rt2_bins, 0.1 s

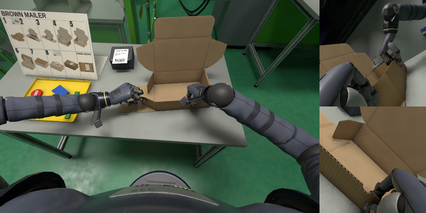R 471 -110 853, 1 0 -100, 96 29 1, 0, tips 16 39 124, 21 51 126, 7 49 124, -12 47 121, -27 49 109. L 462 102 866, 27 -67 -69, -26 64 -72, 0, tips 21 -44 81, 18 -46 124, 6 -44 74, -10 -40 66, -22 -38 59. Camera 116 5 1381, 53 3 -85, 6 -100 0

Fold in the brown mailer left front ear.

0 128 128 128 128 128 128 255 128 128 128 128 128 128 128 128 128 128 128 128 128 128 128 133 124 128 128 128 128 255 128 128 128 128 128 128 128 128 128 128 128 128 128 128 128
